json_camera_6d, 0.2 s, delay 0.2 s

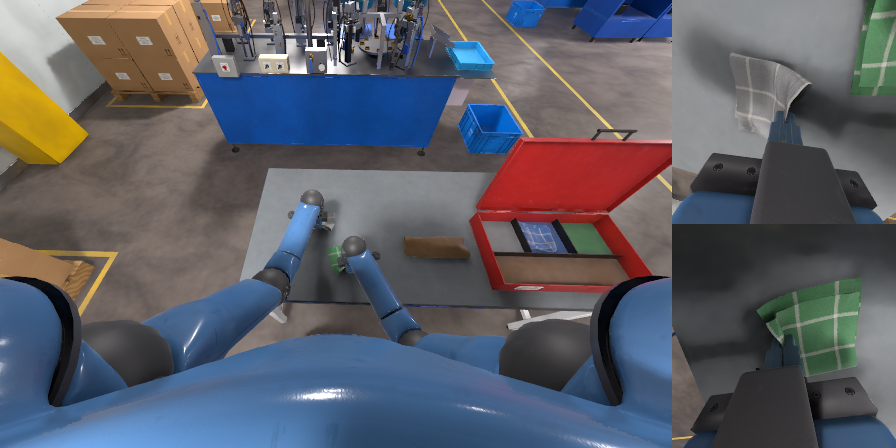R 51 172 902, -2 44 90, -22 -88 42, 6. L -78 6 961, 1 38 93, -5 92 -38, 3. Base. Head 0 58. Camera 1671, 0 -53 -85
{"right": {"position": [0.051, 0.172, 0.902], "rotation": [-0.974, 0.192, -0.119, -0.225, -0.877, 0.425], "gripper": 0.006}, "left": {"position": [-0.078, 0.006, 0.961], "rotation": [0.999, 0.044, -0.028, -0.051, 0.924, -0.378], "gripper": 0.003}, "base": [0.000, 0.000, 0.000], "head": [-0.001, 1.013]}

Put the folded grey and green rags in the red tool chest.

{"right": {"position": [0.050, 0.172, 0.905], "rotation": [-0.974, 0.192, -0.119, -0.225, -0.876, 0.427], "gripper": 0.007}, "left": {"position": [-0.078, 0.005, 0.961], "rotation": [0.999, 0.044, -0.029, -0.051, 0.924, -0.378], "gripper": 0.001}, "base": [0.000, 0.000, 0.000], "head": [0.000, 1.013]}
